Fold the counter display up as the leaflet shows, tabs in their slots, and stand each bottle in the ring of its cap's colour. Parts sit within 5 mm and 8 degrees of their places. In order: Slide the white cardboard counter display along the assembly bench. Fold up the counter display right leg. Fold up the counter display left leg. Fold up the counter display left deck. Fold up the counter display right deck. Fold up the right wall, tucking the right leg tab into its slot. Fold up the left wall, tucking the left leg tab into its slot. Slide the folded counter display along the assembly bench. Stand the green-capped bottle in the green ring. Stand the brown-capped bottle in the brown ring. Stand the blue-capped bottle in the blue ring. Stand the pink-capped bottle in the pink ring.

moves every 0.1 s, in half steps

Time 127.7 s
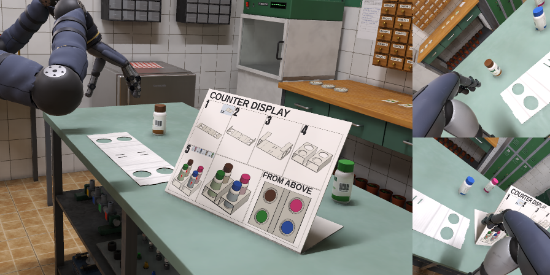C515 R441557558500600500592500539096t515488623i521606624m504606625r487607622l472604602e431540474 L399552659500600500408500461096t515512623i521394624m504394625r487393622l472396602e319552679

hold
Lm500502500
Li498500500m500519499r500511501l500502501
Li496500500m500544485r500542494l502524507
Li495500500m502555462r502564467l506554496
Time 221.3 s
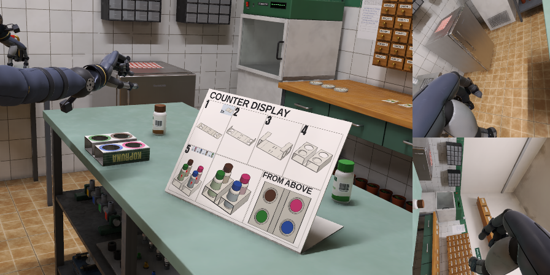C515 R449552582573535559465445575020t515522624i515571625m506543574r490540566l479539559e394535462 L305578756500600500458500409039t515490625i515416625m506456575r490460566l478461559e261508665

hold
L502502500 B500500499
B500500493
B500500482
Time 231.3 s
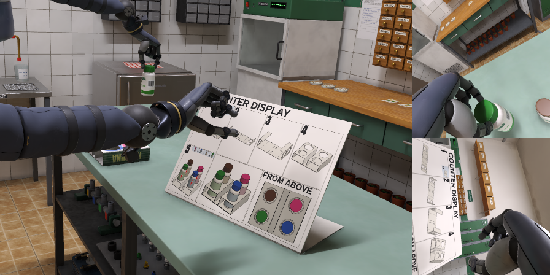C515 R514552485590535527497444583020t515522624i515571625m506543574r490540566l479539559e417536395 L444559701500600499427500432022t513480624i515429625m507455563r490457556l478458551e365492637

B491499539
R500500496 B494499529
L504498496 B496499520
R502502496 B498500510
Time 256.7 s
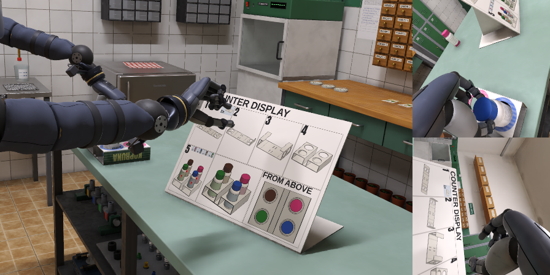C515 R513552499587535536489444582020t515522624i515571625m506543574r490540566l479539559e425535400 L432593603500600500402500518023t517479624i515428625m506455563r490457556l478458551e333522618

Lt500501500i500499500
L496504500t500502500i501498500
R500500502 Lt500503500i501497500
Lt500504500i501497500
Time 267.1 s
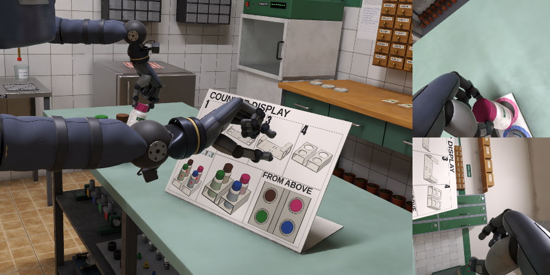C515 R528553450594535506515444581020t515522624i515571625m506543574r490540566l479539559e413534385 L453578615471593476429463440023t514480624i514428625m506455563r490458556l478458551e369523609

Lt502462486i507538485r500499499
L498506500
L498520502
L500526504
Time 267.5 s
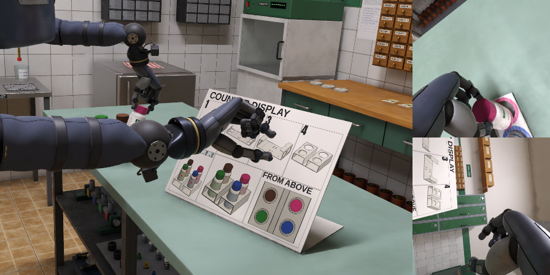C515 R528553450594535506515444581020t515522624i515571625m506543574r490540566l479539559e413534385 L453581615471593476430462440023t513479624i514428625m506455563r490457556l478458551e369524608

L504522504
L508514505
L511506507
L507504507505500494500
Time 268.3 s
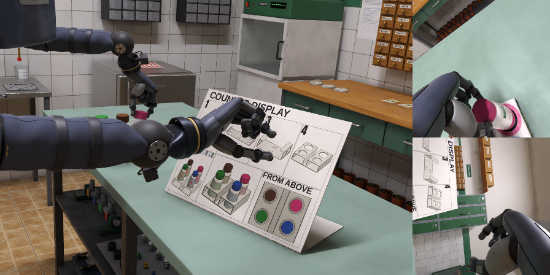C515 R528553450594535506515444581020t515522624i515571625m506543574r490540566l479539559e413534385 L452584614488599490425484436023t512479624i515428625m506455563r490457556l478458551e361526599

L471504473525500472500
L480506480518500480500
hold
hold
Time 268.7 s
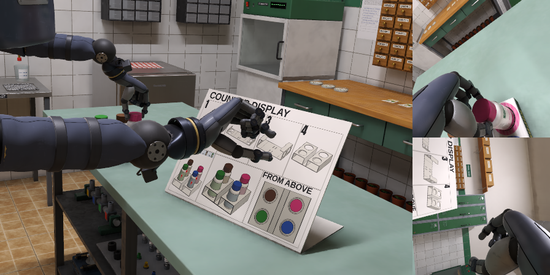C515 R528553449594535506515444581020t515522624i515571625m506543574r490540566l479539559e413534385 L449585611500600500424500435023t512479624i515428625m506455563r490457556l478458551e351527585

hold
hold
hold
L496514500t506462486
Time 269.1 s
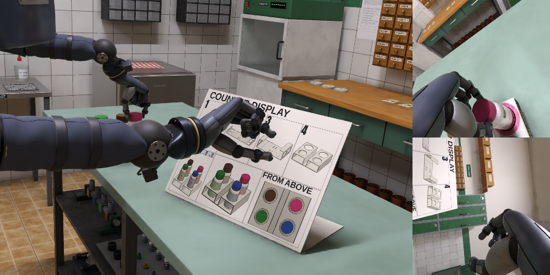C515 R528553450594535506515444581020t515522624i515571625m506543574r490540566l479539559e413534385 L449585612499600500424500435023t512479624i515428625m506455563r490457556l478458551e351527585

L496530504
L496536504
L498534504t504470491i505529490
L498524502500500498500t500490498i501510498
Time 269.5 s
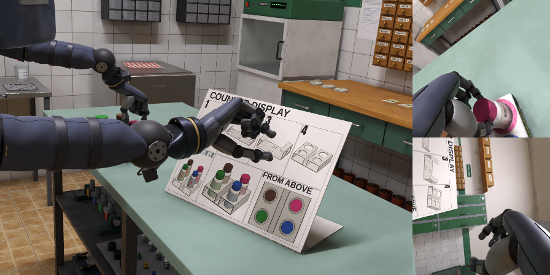C515 R528553450594535506515444581020t515522624i515571625m506543574r490540566l479539559e413534385 L449592612500600500424500435023t515480624i516428625m506455563r490457556l478458551e351529583

Lt499501500i499499500
Lt498502500i498498500
L498506504t499503500i500497500
Lt499503500i500496500
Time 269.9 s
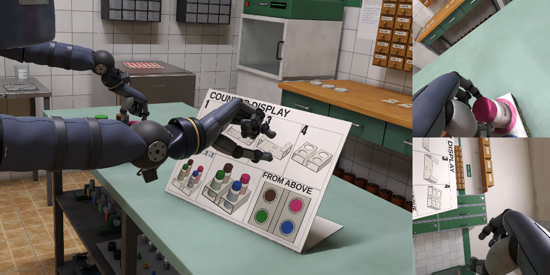C515 R528553450594535506515444581020t515522624i515571625m506543574r490540566l479539559e413534385 L448593612500600500424500435028t514483624i515425625m506455563r490457556l478458551e351529582

Lt500511500i500488500m500501505r500502504l501502503
Lt501509500i500491500m500502507l500501503
Lt502506500i501495500m500502507r500502507l500501504
Lt501501500m500500506r500500504l500501502
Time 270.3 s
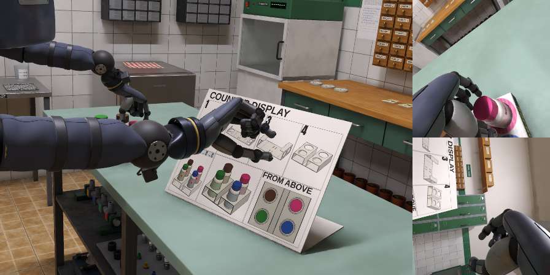C515 R528553449594535506515444581020t515522624i515571625m506543574r490540566l479539559e413534385 L448593612500600500424500435040t515492624i515415625m506457570r490459561l478459555e351529582

Lm500500505r500500503l501502504
Lt500499500r500500502
L500498500r500500502l501501503
L500496500r500500502
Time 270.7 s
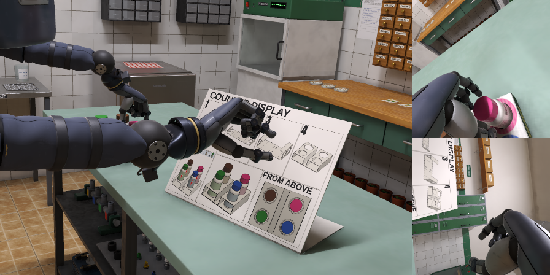C515 R528553450594535506515444581020t515522624i515571625m506543574r490540566l479539559e413534385 L448593612500600500424500435040t515491624i515416625m506457574r490459564l479461558e351529582

L500486500r500500502l500500502
L500448502
L499412508500502500500e491482511
L499416534500506500500e497492508
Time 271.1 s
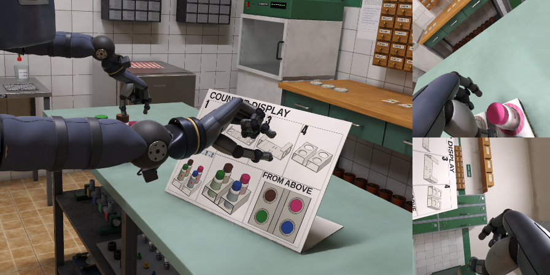C515 R528553450594535506515444581020t515522624i515571625m506543574r490540566l479539559e413534385 L448583613500600500424500435040t515491624i515416625m506457574r490459566l479461560e350527584

L497440564500512502500e507502511
L497462592500516502500e516506520
L493474606500518500500e524510525
L492476614500518500500e529510531
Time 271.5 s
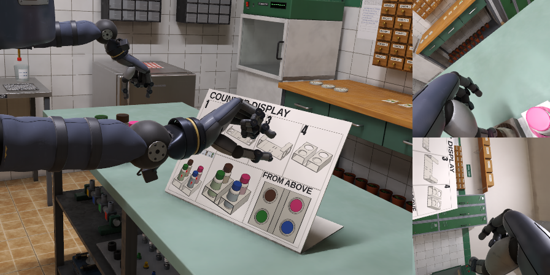C515 R528553450594535506515444581020t515522624i515571625m506543574r490540566l479539559e413534385 L447573634500600500416500445040t515491624i515416625m506457574r490459566l479461560e353527588

L490472614500518500500e534506540
L493470612500518498500e537498550
L493474604500518498500e532484558
L497484566502512500500
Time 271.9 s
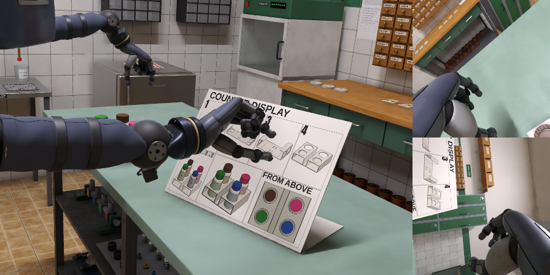C515 R528553450594535506515444581020t515522624i515571625m506543574r490540566l479539559e413534385 L446567656500600499410500457040t515491624i515416625m506457574r490459566l479461560e360527598

L500494524
hold
hold
hold
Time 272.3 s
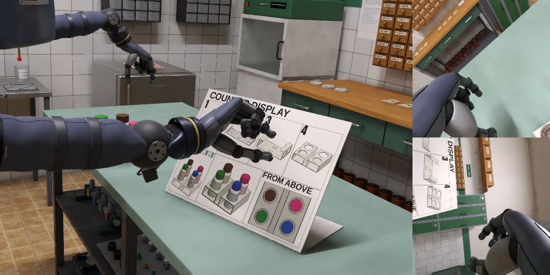C515 R528553449594535506515444581020t515522624i515571625m506543574r490540566l479539559e413534385 L446566657500600500410500457040t515491624i515416625m506457574r490459566l479461560e361526600

hold
L500502500
L500504500
hold
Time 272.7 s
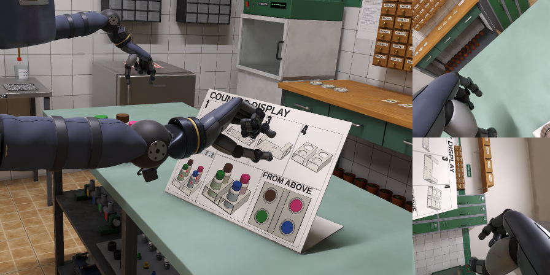C515 R528553450594535506515444581020t515522624i515571625m506543574r490540566l479539559e413534385 L446567657500600500410500457040t515491624i515416625m506457574r490459566l479461560e361526600

hold
hold
hold
hold
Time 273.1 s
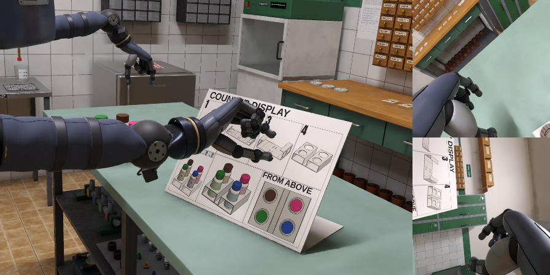C515 R528553450594535506515444581020t515522624i515571625m506543574r490540566l479539559e413534385 L446567657500600500410500457040t515491624i515416625m506457574r490459566l479461560e361526600

hold
hold
hold
hold
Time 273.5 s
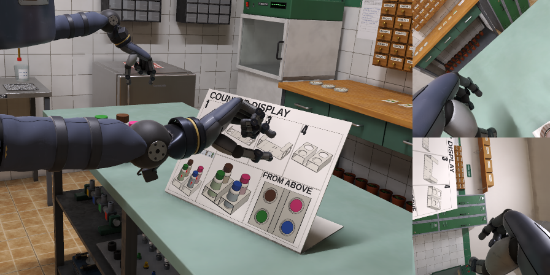C515 R528553450594535506515444581020t515522624i515571625m506543574r490540566l479539559e413534385 L446567657500600500410500457040t515491624i515416625m506457574r490459566l479461560e361526600

done
